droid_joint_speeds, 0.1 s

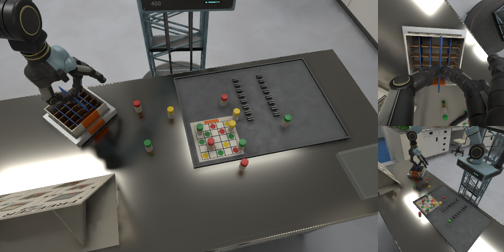R joints 54 31 29 113 -23 47 -152, 546 -302 986, -9 1 -100, -77 63 8, 0, tips 0 -13 175, 30 98 176, 0 8 177, -30 94 176. Torso joints 530. Camera 1022 31 1583, -51 2 -86, 4 100 0

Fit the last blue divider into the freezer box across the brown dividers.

[0.01, -0.02, -0.01, 0.05, 0.00, -0.08, 0.03, 1.00, 0.000, 0.000, 0.000, 0.000, 0.000, 0.000, 0.000, 0.000, 0.000, 0.000, 0.000, 0.000, -0.001]
